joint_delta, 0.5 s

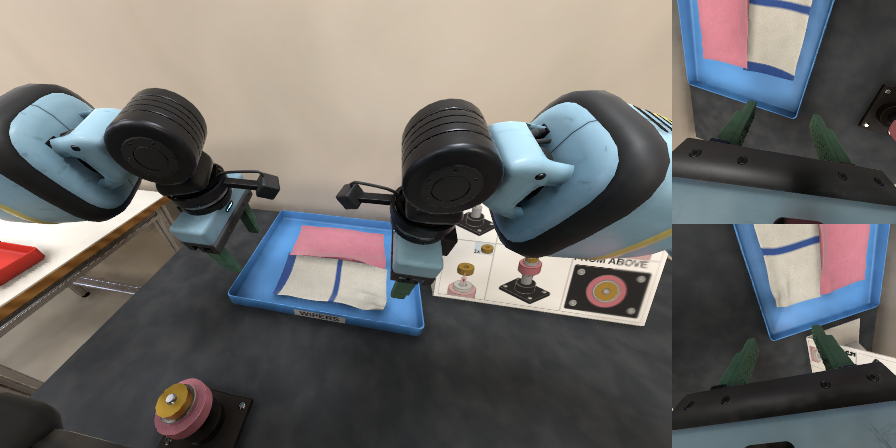R joints 127 21 -80 112 88 -99 0, 449 -40 1038, 26 0 -97, 97 0 26, 70. L joints 130 55 -82 125 92 -95 -20, 450 226 1038, 25 -1 -97, -97 0 -25, 70. Torso joints 397. Base. Camera 202 16 1313, 77 14 -63, 18 -98 0

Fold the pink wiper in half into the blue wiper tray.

done
